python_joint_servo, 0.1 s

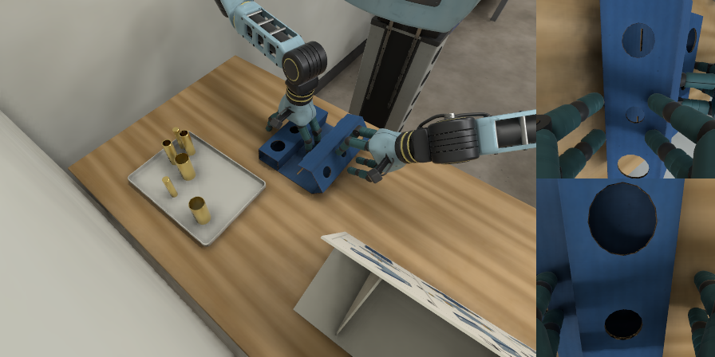R joints 66 25 -87 101 -114 91 -14, 408 -54 19, 1 -8 -100, 0 -100 8, 112, tips 19 -66 131, 19 66 131, -19 66 131, -19 -66 131. L joints 53 63 -74 112 -75 51 -58, 410 109 63, -1 -69 -72, -1 -72 69, 36, tips 18 26 131, 19 -26 131, -19 -26 131, -19 26 131. Torso joints 680. Base. Camera 840 243 594, -41 -38 -83, -63 77 -3
right.servo_j([1.154, 0.435, -1.519, 1.765, -1.990, 1.593, -0.236])
right.gripper.move(0.112)
right.move_thumb(0.019, -0.066, 0.131)
right.move_index(0.019, 0.066, 0.131)
right.move_middle(-0.019, 0.066, 0.131)
right.move_ring(-0.019, -0.066, 0.131)
left.servo_j([0.918, 1.094, -1.284, 1.951, -1.313, 0.891, -1.015])
left.gripper.move(0.036)
left.move_thumb(0.018, 0.026, 0.131)
left.move_index(0.019, -0.026, 0.131)
left.move_middle(-0.019, -0.026, 0.131)
left.move_ring(-0.019, 0.026, 0.131)
torso.move(0.680)
base.move(0.000, 0.000, 0.000)

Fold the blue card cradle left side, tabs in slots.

right.servo_j([1.156, 0.405, -1.543, 1.735, -2.004, 1.617, -0.228])
right.move_thumb(0.019, -0.062, 0.132)
right.move_ring(-0.019, -0.058, 0.134)
left.servo_j([0.925, 1.051, -1.313, 1.935, -1.386, 0.888, -0.963])
left.move_thumb(0.019, 0.026, 0.131)
